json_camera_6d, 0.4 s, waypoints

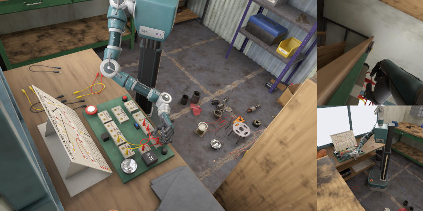R -2 173 1130, -59 71 -39, 81 48 -35, 10, tips 17 30 106, 18 65 107, 7 44 74, -10 41 65, -21 39 60. Base. Camera 1791, 14 -66 -74
{"arm": {"position": [-0.002, 0.173, 1.130], "rotation": [0.065, 0.516, 0.854, 0.808, 0.476, -0.349], "gripper": 0.010, "thumb": [0.017, 0.030, 0.106], "index": [0.018, 0.065, 0.107], "middle": [0.007, 0.044, 0.074], "ring": [-0.010, 0.041, 0.065], "little": [-0.021, 0.039, 0.060]}, "base": [0.000, 0.000, 0.000]}

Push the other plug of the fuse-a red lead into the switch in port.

{"arm": {"position": [-0.006, 0.179, 1.124], "rotation": [0.075, 0.510, 0.857, 0.808, 0.473, -0.352], "gripper": 0.010, "thumb": [0.018, 0.030, 0.106], "index": [0.017, 0.065, 0.108], "middle": [0.007, 0.044, 0.074], "ring": [-0.010, 0.041, 0.065], "little": [-0.021, 0.039, 0.060]}, "base": [0.000, 0.000, -0.001]}
